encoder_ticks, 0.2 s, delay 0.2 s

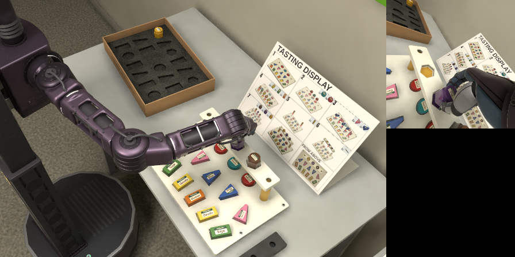R joints 102 94 -102 75 113 -61 -45, 405 -544 151, 0 -2 -100, 94 34 -1, 31, tips 12 18 104, 20 62 105, 5 62 105, -8 36 47, -18 35 43. Torso joints 693. Base. Camera -201 -980 1119, 43 45 -78, 72 -69 0
3208,3116,886,2906,3334,1356,1537,31,12,18,104,20,62,105,5,62,105,-8,36,47,-18,35,43,693,0,0,2048

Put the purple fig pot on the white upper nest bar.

3188,3121,869,2924,3332,1400,1535,16,14,36,99,19,54,103,5,53,103,-8,36,46,-18,35,43,693,0,0,2048
